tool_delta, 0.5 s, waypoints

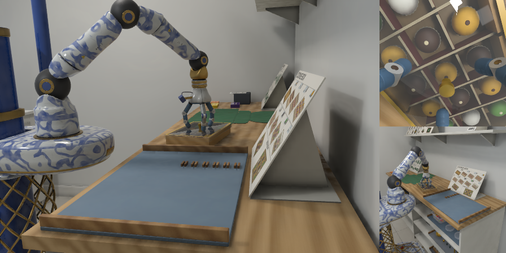R 34 250 1305, 0 100 1, -18 -1 98, 82, tips 0 -49 146, 43 25 145, -43 24 146. Base. Camera 307, -1 19 98, 100 4 0

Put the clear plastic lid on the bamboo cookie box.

R500500503500500500437t500526496i470482494m531483493 B500500500
